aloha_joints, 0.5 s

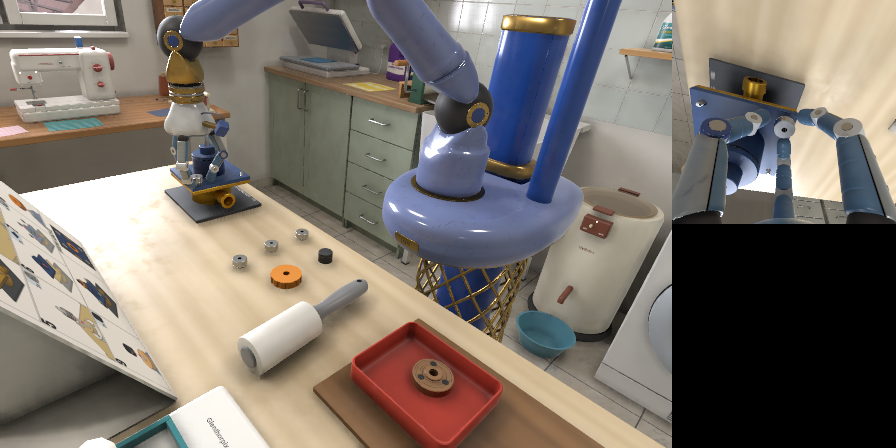R joints 25 39 -14 83 11 59 -25, 499 -299 87, 0 0 -100, 96 -28 0, 36, tips 0 -26 147, 23 13 147, -22 13 146. Torso joints 559. Base. Camera 801 448 410, -60 -64 -48, -75 65 6
[0.436, 0.688, -0.245, 1.455, 0.183, 1.025, -0.445, 0.26, 0.000, -0.026, 0.147, 0.023, 0.013, 0.147, -0.022, 0.013, 0.146, 0.559, 0.000, 0.000, 0.000]

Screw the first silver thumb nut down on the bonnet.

[0.398, 0.671, -0.244, 1.486, 0.180, 1.012, -0.405, 0.25, 0.000, -0.027, 0.147, 0.023, 0.014, 0.147, -0.022, 0.013, 0.146, 0.559, 0.000, 0.000, 0.000]
